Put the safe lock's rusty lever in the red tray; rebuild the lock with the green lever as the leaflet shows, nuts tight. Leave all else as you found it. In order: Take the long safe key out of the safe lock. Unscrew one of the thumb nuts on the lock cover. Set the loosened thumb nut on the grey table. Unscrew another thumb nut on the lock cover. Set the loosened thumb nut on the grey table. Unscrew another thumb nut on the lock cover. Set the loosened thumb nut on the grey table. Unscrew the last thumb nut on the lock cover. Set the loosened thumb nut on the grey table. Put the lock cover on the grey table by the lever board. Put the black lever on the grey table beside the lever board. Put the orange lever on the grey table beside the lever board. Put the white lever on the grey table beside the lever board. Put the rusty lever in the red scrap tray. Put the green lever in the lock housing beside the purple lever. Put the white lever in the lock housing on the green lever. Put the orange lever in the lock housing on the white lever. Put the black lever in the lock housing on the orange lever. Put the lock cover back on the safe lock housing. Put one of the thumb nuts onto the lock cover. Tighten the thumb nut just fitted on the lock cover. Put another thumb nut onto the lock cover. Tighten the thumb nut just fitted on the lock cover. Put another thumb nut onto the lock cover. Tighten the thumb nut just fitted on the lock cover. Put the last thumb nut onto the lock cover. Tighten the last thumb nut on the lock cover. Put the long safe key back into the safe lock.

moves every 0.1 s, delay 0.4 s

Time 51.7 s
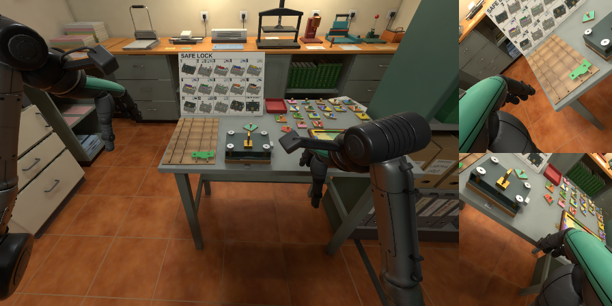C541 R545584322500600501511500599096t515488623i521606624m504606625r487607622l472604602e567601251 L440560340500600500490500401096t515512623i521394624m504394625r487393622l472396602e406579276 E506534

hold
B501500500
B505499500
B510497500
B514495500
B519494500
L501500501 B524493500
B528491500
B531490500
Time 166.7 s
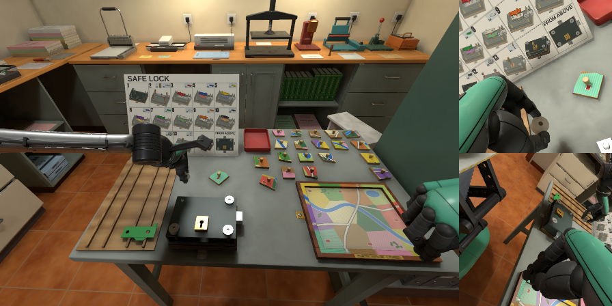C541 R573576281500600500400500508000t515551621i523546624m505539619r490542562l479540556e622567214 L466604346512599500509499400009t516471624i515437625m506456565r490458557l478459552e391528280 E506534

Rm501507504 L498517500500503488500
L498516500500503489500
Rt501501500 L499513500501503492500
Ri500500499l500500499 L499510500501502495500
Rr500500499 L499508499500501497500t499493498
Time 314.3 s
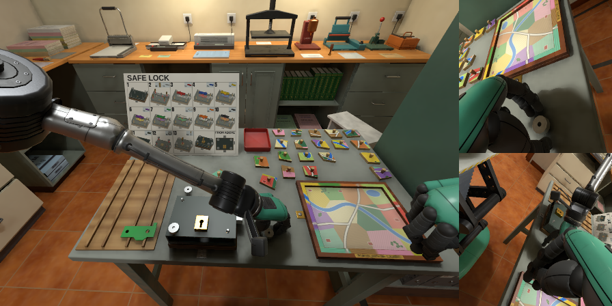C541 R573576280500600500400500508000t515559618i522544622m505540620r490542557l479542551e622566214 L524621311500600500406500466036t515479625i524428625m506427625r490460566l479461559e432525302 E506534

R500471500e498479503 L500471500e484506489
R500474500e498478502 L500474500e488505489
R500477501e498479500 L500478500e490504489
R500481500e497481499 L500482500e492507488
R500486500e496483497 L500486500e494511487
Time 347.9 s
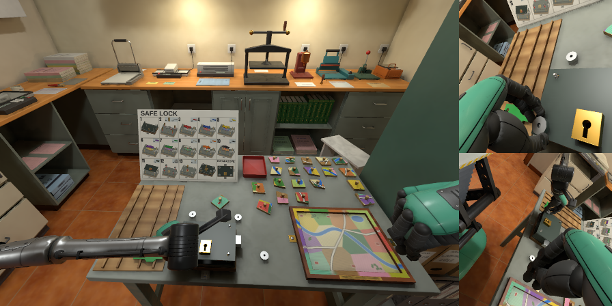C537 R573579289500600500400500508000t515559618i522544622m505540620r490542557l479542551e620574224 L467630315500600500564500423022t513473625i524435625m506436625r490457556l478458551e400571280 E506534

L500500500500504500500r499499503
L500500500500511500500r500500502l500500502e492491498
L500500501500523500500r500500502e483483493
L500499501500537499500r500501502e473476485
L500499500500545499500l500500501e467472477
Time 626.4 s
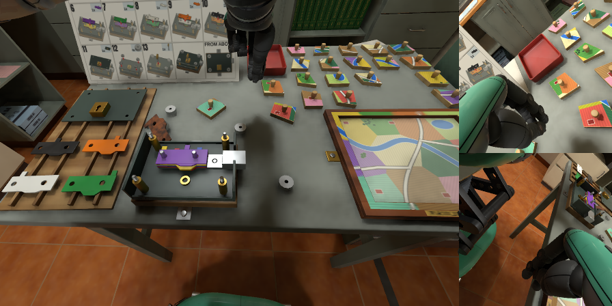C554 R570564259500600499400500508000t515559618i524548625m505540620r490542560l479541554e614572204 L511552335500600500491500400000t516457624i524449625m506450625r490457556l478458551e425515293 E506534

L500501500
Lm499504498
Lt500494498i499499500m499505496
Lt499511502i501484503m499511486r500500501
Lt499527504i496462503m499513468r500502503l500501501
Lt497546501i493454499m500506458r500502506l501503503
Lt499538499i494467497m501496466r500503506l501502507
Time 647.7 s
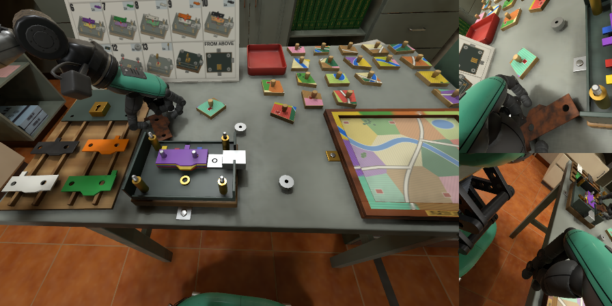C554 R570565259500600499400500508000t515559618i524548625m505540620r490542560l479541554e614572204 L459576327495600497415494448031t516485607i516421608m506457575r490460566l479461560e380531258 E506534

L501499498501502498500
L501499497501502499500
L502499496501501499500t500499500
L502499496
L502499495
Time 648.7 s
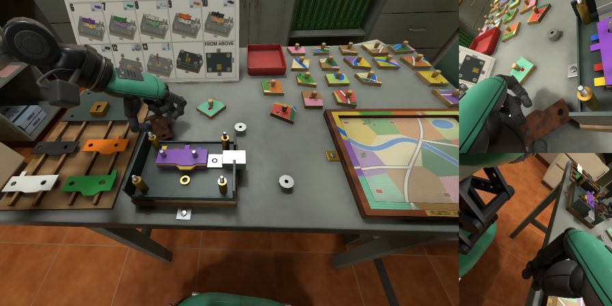C554 R570565259500600499400500508000t515559618i524548625m505540620r490542560l479541554e614572204 L460575325501600500412501452030t516484607i516422608m506457575r490460566l479461560e379531255 E506534

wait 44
L499501499
L499502499
hold
hold
Lt501498500i501502500
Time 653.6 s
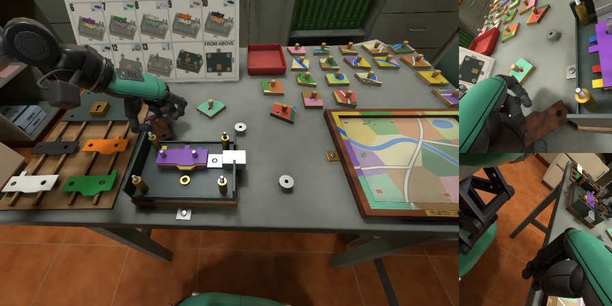C554 R570565259500600499400500508000t515559618i524548625m505540620r490542560l479541554e614572204 L460575325501600500412501452029t516484607i516422608m506457575r490460566l479461560e379531256 E506534

Lt501495499i501505499
Lt501494500
Li500505500
Lt500498500i500505501
Lt499504500
Lt500503499i500501499
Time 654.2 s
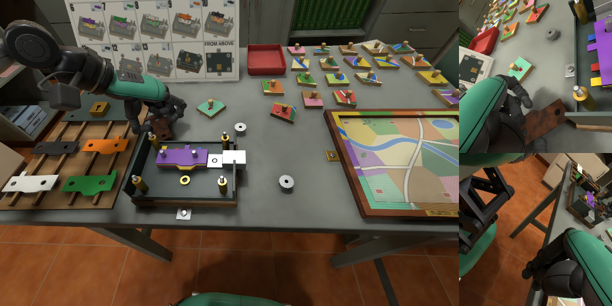C554 R570565259500600499400500508000t515559618i524548625m505540620r490542560l479541554e614572204 L460576325501600500412501452023t516480607i517426607m506457575r490460566l479461560e379531255 E506534

Lt500499499i500502498m500500498r500500499l500500499
Lt500496499i500502498m500500497r500500497l500500497
Lt500496499i500503499m500500497l501500497
Lt500496500i500504500m500500497r500500497
Lm500500497r500500497l501499498
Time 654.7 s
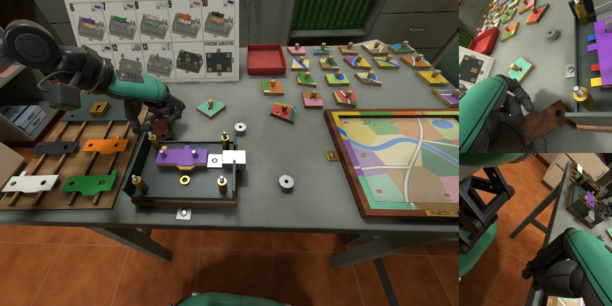C554 R570565259500600499400500508000t515559618i524548625m505540620r490542560l479541554e614572204 L460576325501600500412501452022t516480606i517430607m506457574r490460566l479461559e379531255 E506534

L500501500m500500497l500500498
Li501504499m500500497r500500497l500500498
Lm500500497l500500498
hold
Lm500499498r499499498l500499499
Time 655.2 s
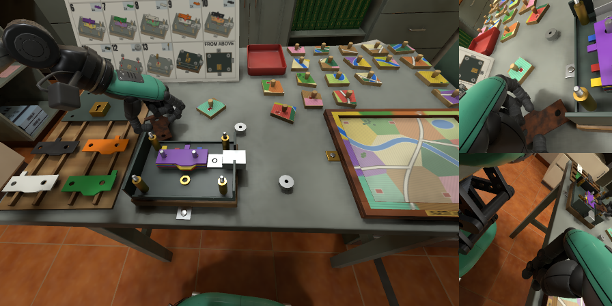C554 R570565259500600499400500508000t515559618i524548625m505540620r490542560l479541554e614572205 L460575325501600501412501452020t516478607i517430608m506457569r490460561l479460555e379531255 E506534

hold
hold
hold
Lm500500499r500498499l500499499
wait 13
L500501500
L500500500
L500499500
L500499499
L500498499
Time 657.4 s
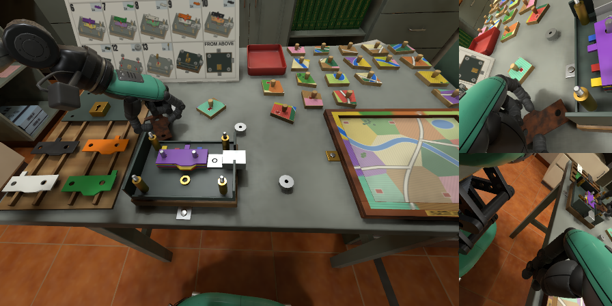C554 R570565259500600499400500508000t515559618i524548625m505540620r490542560l479541554e614572205 L460575325501600501412501452020t516478607i517430608m506456564r490457557l478458552e379531255 E506534

L500497500
hold
Lt501496498i500505498
hold
hold
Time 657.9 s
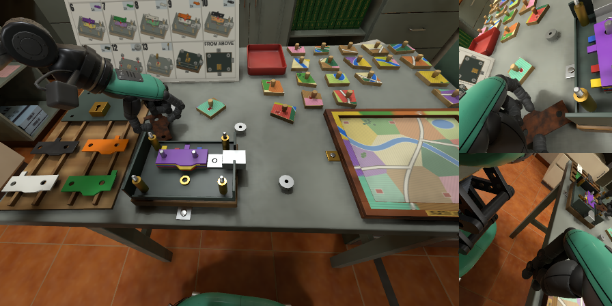C554 R570565259500600499400500508000t515559618i524548625m505540620r490542560l479541554e614572204 L460575325501600500412501452020t516478607i517430608m506456564r490457557l478458552e379531255 E506534

hold
hold
hold
hold
hold
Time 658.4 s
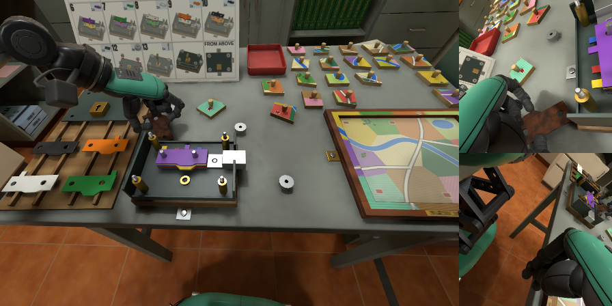C554 R570565259500600499400500508000t515559618i524548625m505540620r490542560l479541554e614572204 L460574325501600500412501452020t517478607i517430608m506456564r490457557l478458552e379531255 E506534

hold
hold
hold
hold
hold
hold
hold
hold
hold
hold
hold
hold
Lt499496498
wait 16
Lt498496498
hold
hold
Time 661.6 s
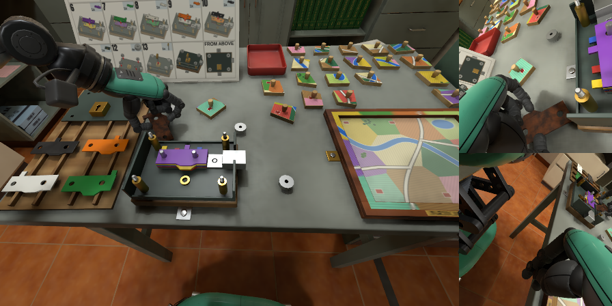C554 R570565259500600499400500508000t515559618i524548625m505540620r490542560l479541554e614572204 L460574325501600500412501452020t517478607i517430608m506456564r490457557l478458552e379531255 E506534

hold
hold
hold
hold
hold
hold
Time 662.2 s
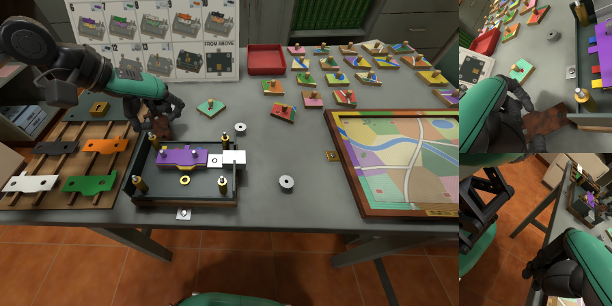C554 R570565259500600499400500508000t515559618i524548625m505540620r490542560l479541554e614572204 L460574325501600500412501452020t516478607i517430608m506456564r490457557l478458552e379531255 E506534

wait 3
L499501500
L499502500
L500503500
L501503500
hold
Lt501498499i501505499
Lt500499500i500502500
Lt500501500i500499500
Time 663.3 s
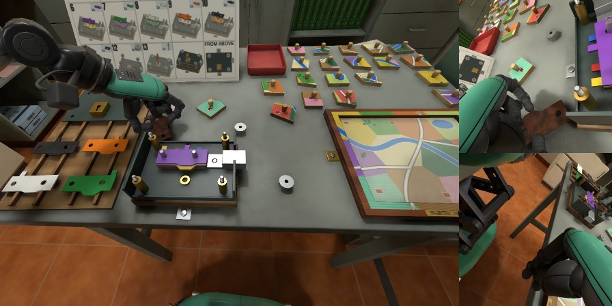C553 R570565259500600499400500508000t515559618i524548625m505540620r490542560l479541554e614572205 L460575325501600501412501452020t515477606i517430608m506456564r490457557l478458552e379531255 E506534

Lt500502500
Lt500503500i500497500
Lt500503500i500497500
Lt499503500i499497500
Lt500502500i500497500m500500502r500501502l500501501
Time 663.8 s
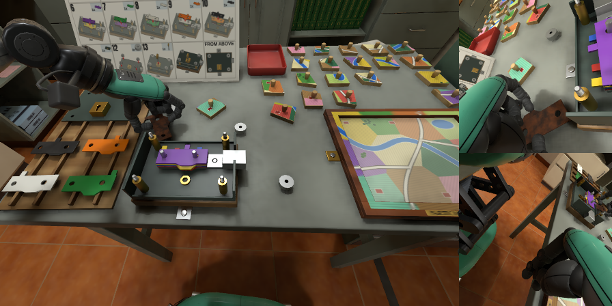C554 R570565259500600499400500508000t515559618i524548625m505540620r490542560l479541554e614572204 L460575325501600500412501452021t515478606i517429608m506456564r490457557l478458552e379531255 E506534

Li500498500m500501505r500500503
L500500499t501500500i500499500m500500506r500500504l501502503
L501501498m500500506r500500504l501502504
Lm500500505r500500503l501502503
L500500499r500500502l500501503
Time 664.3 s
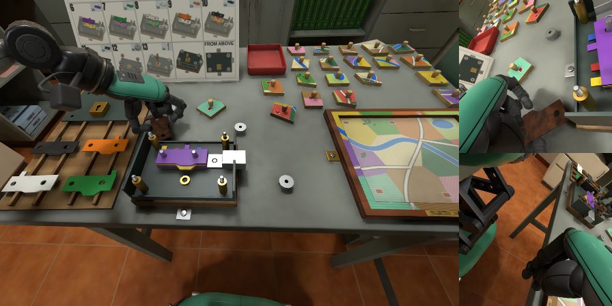C554 R570565259500600499400500508000t515559618i524548625m505540620r490542560l479541554e614572204 L460576325501600500412501452027t515482606i517425608m506456567r490458559l478459553e379531255 E506534

Lr500500502
hold
Lr500501501l500500501
Lr500501501l500500501
hold
Lt501496500i501505500r500501501l500499501
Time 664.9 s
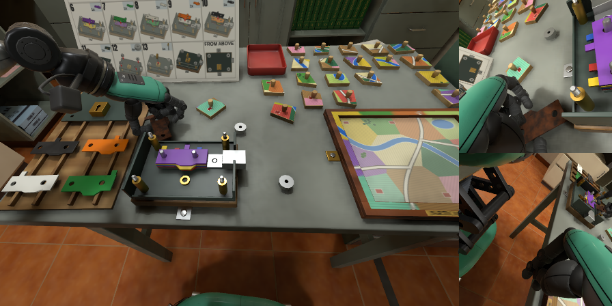C554 R570565259500600499400500508000t515559618i524548625m505540620r490542560l479541554e614572204 L461576324501600500412501452027t516482606i516424608m506456574r490459565l478462559e379531255 E506534

hold
Lt501496500i501505500
Lt500501500i500502500
Lt500499500i500503499
Lt500495499i501506498m500500497r500500497l501500497
Lt500491498i501508497
Lm500500497r500500497
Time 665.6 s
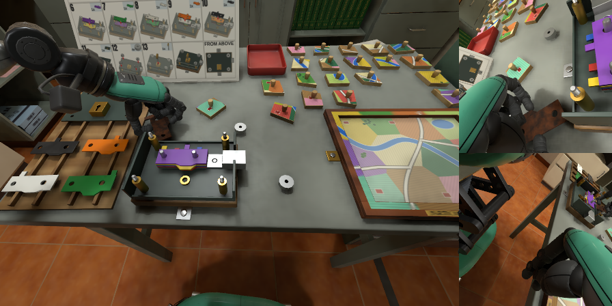C554 R570565259500600499400500508000t515559618i524548625m505540620r490542560l479541554e614572204 L461576324501600500412501452022t517479606i517429608m506456574r490460566l478461560e379531255 E506534

Lt501490497i501509497m500500497r500500497l501500498
Lm500500497l501499498
Lm500500497r500500497l500500498
Lm500500497r500500497l500500498
Lt501492498i501508498m500500497l500500498
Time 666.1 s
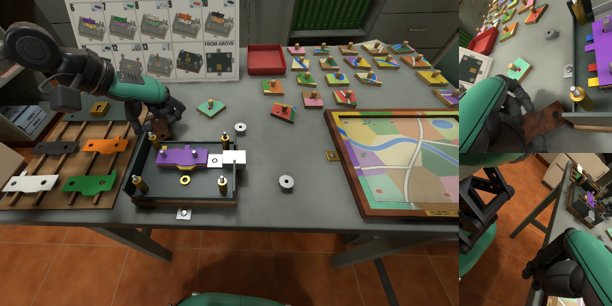C554 R570565259500600499400500508000t515559618i524548625m505540620r490542560l479541554e614572204 L461576324501600500412501452019t516478606i517431607m506456570r490460562l479461556e379531255 E506534

Lm500500497r500499498l500499498
Lr500499498l500499498
Lm500499498
hold
Lr499499499l500499499
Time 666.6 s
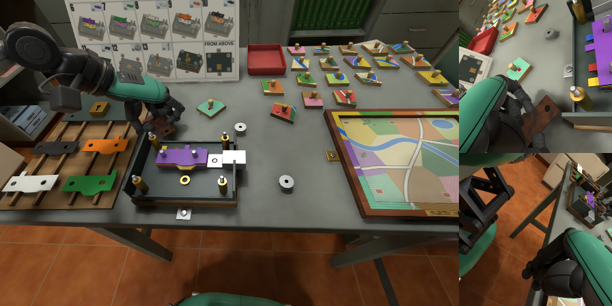C554 R570565259500600499400500508000t515559618i524548625m505540620r490542560l479541554e614572204 L460576324501600500412501452014t517475606i518434607m506456565r490460558l479460553e379531255 E506534

hold
hold
Lr500498499
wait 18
Lt499492496i501508498
hold
L501499499
L501497500
L500495500
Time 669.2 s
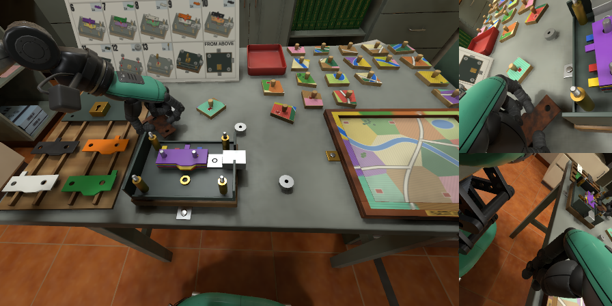C554 R570565259500600499400500508000t515559618i524548625m505540620r490542560l479541554e614572205 L460576324500600500412501452015t517474606i517434607m506455563r490457555l478458551e379531255 E506534

L499494500
L499494500
L500495500
hold
hold
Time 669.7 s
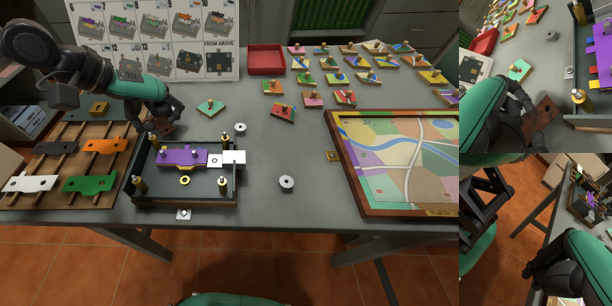C554 R570565259500600499400500508000t515559618i524548625m505540620r490542560l479541554e614572204 L461575324501600500412501452014t516474606i517433608m506455563r490457555l478458551e379531255 E506534

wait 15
Lt501493497
hold
hold
hold
Lt501496497i501504498r500500501l500500501
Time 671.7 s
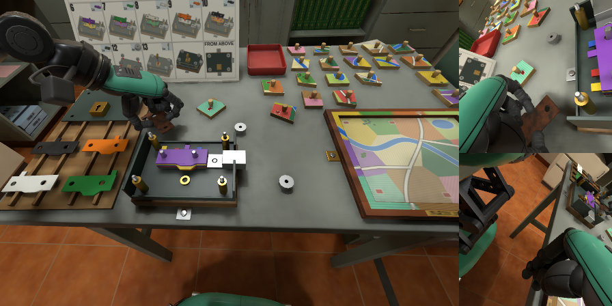C554 R570565259500600499400500508000t515559618i524548625m505540620r490542560l479541554e614572204 L461573324501600500412501452014t516474606i517433608m506455563r490457555l478458551e379531255 E506534

Lt500499498i500502499m500500502r500501502l501501502
Lm500501503r500501503l501501503
Lm500501504r500501503
Lr500501503l500500502
Lm500500502
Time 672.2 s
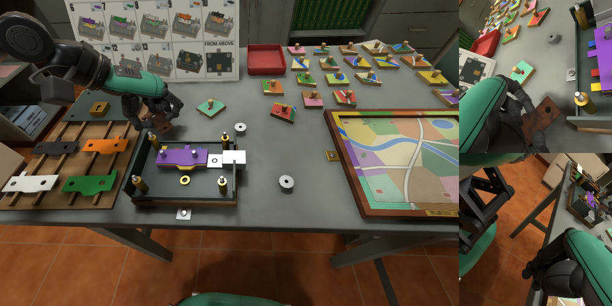C554 R570565259500600499400500508000t515559618i524548625m505540620r490542560l479541554e614572204 L461573324501600500412501452014t517473606i517434608m506455563r490457557l478459552e379531255 E506534

hold
Lm500500501
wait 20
L501494501
L502489501
L503485501
L503485501
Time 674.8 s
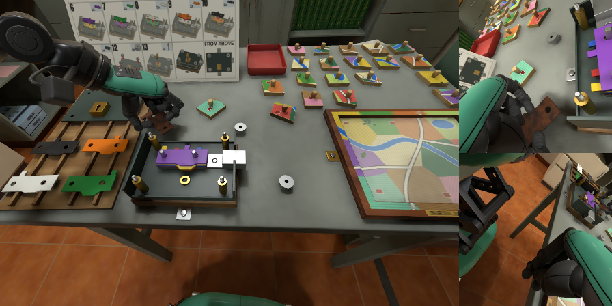C554 R570565259500600499400500508000t515559618i524548625m505540620r490542560l479541554e614572204 L461573324501600500412501452014t517474606i517434608m506456568r490459561l478459555e379531255 E506534

L503487502
L505490503500499500500
L512493507500496500500
L520495511500493500500
L527497515500491500500
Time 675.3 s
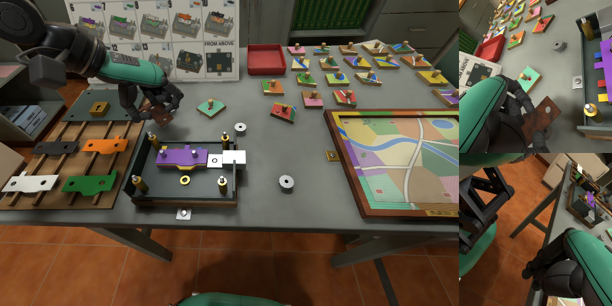C554 R570565259500600499400500508000t515559618i524548625m505540620r490542560l479541554e614572204 L462567325501600500412501452014t517474606i517434608m506456568r490459561l478459555e380530257 E506534

L530498517500489500500e518494526
L531498517500489500500
L530498517501489500500
L530499517501489500500
L530500517500489500500
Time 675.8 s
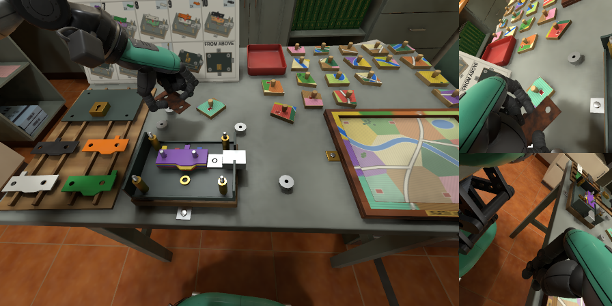C554 R570565259500600499400500508000t515559618i524548625m505540620r490542560l479541554e614572204 L473565331500600500419500441014t517474606i517434608m506456568r490459561l478459555e386529267 E506534

L530500517500489500500
L530499518501489500500
L531498518501489500500e530492521
L531498517501489500500
L529499518501489500500
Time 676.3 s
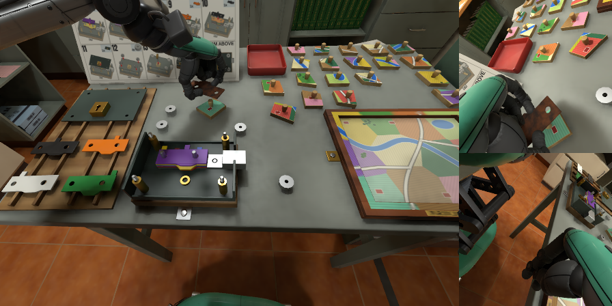C554 R570565259500600499400500508000t515559618i524548625m505540620r490542560l479541554e614572204 L489565340500600499432500426014t517474606i517434608m506456568r490459561l478459555e399527281 E506534

L527499519500490500500
L522500521500492500500
L518501523501493500500
L514502525501494500500
L513502526501495500500
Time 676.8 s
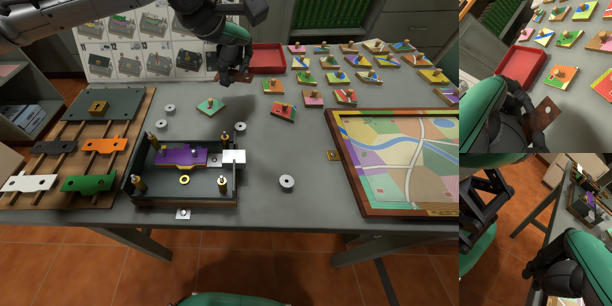C554 R570564259500600499400500508000t515559618i524548625m505540620r490542560l479541554e614572204 L504564350500600499448499415014t517474606i517434608m506456568r490459561l478459555e416524290 E506534

L512502526501495500500e526498506
L511503525501495500500
L512502526501495500500
L513502526500495500500
L513502527500495500500
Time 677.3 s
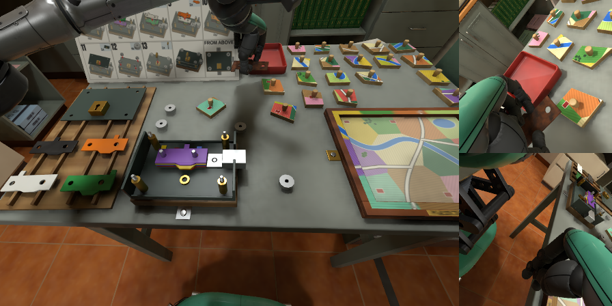C554 R570564259500600499400500508000t515559618i524548625m505540620r490542560l479541554e614572204 L512565363500600499458499409014t517474606i517434608m506456568r490459561l478459555e430524295 E506534

L513502527501495500500
L514502527501495500500
L513501526501495500500
L510501520501496500500
L507500515502497500500
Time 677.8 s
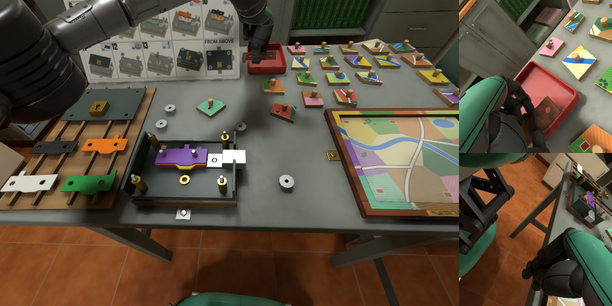C554 R570564259500600499400500508000t515559618i524548625m505540620r490542560l479541554e614572204 L519566377500600499466499406014t517474606i517434608m506456568r490459561l478459555e449525297 E506534

L504499510502498500500e546498483
L501499505e532498487
hold
L499500501
hold
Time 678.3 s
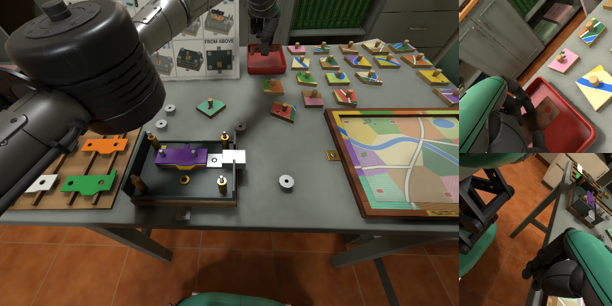C554 R570564259500600499400500508000t515559618i524548625m505540620r490542560l479541554e614572204 L524567387500600500473500404014t517474606i517434608m506456568r490459561l478459555e474525291 E506534

hold
hold
hold
Lt499499500i501503499l501501501
hold
hold
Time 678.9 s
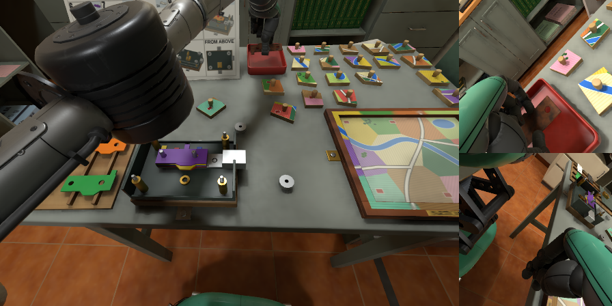C554 R570564259500600499400500508000t515559618i524548625m505540620r490542560l479541554e614572204 L524567387500600500473500404014t517474606i517434608m506456568r490459561l478459555e477525289 E506534

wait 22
Lt500498498
Lt500499499i500502500
Li500501500
Lt500501500i500499500
Lt500502500
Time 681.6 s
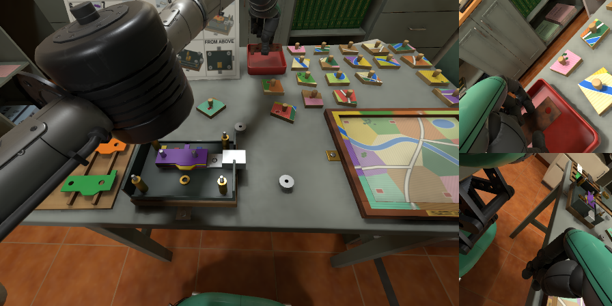C554 R570564259500600499400500508000t515559618i524548625m505540620r490542560l479541554e614572204 L524567387500600500473500404014t516474607i518434608m506456568r490459561l479460555e477525289 E506534

Lt500503500i500498499
Lt500503500i500497500
Lt499504500i499495500m500500501r500500501l500500501
Lt500502500m500500503r500500502l500500502
Lm500500504r500501503
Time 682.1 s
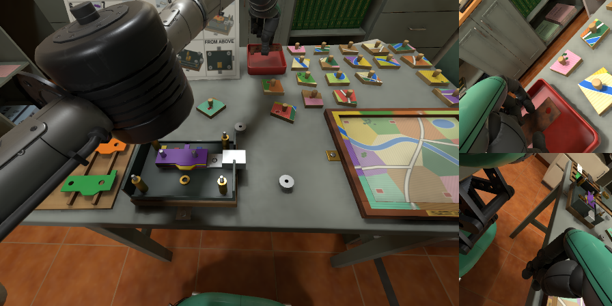C554 R570564259500600499400500508000t515559618i524548625m505540620r490542560l479541554e614572204 L524567387500600500473500404017t516476607i518432608m506456568r490459561l479460555e477525289 E506534

Lm500500504r500501503l500500502
Lm500500503r500500502l500500502
Lr500500502
L500498500t500496500i500503500l500501501
L500492499t501491500i501509500
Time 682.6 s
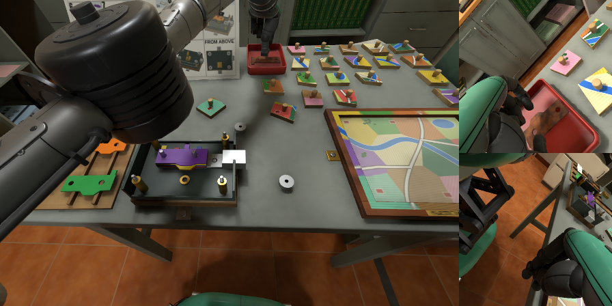C554 R570564259500600499400500508000t515559618i524548625m505540620r490542560l479541554e614572204 L524567387500600500473500404022t516479607i517427608m506456572r490460564l479460557e477525289 E506534

L500486498t500496500i500501500
L499483498t500497499i500503499m500500499r500500499l500500499
L498483498t499506500i499495500m500500501r500500501l500500501e492493503
L499483498m500500501l500500501e492492503
L499484496t500505500r500500501e484493506
L498486489i500498500e465494512
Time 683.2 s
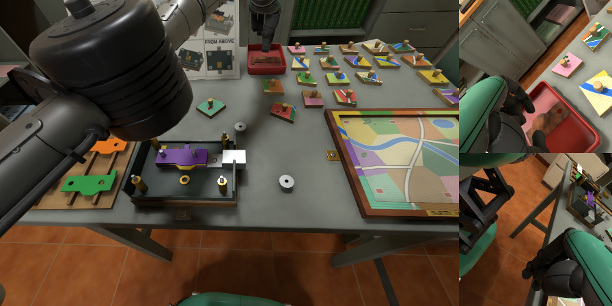C554 R570564259500600499400500508000t515559618i524548625m505540620r490542560l479541554e614572204 L524563387500600500473500404014t517473607i517432608m506456574r490460566l479461559e476523289 E506534

L496487482t500502500i500498500e452493514
L493489472
L492491464i500498500
L491487460t500501500
L489486457t500501500
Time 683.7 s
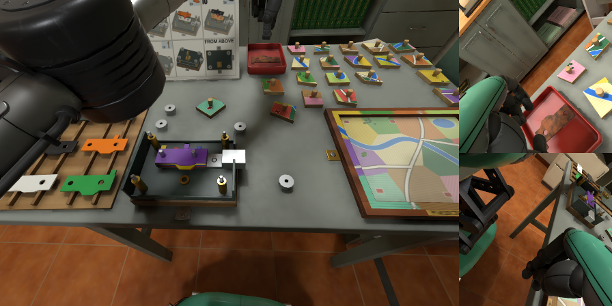C553 R570565259500600499400500508000t515559618i524548625m505540620r490542560l479541554e614573204 L523556384500600501473500404022t516479606i517428608m506456575r490460566l478461560e462519294 E506534

L481487457499498500500t500501500e458489496
L471490459498495500500t500502500i500499500e456489493
L465494462498494500500e456493490
L463495464499494500500i500498500e458496488
L463494464499494500500e460496486
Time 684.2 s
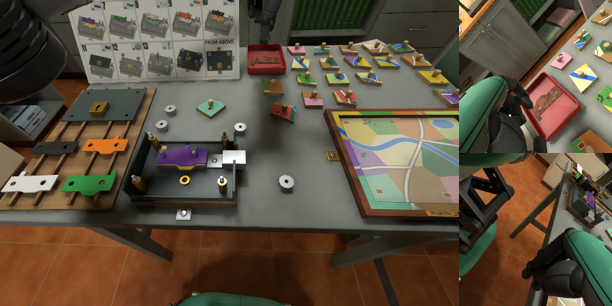C554 R570565259500600499400500508000t515559618i524548625m505540620r490542560l479541554e614572204 L518549364500600501473501404025t516481607i517425608m506456575r490460566l478461560e437515295 E506534

L462497464498494501500t499501500i499499500e462499485
L465497468498495501500e466500484
L470495471499495500500t500501500e471499484
L478497476499496500500e479499487
L485499483499497501500
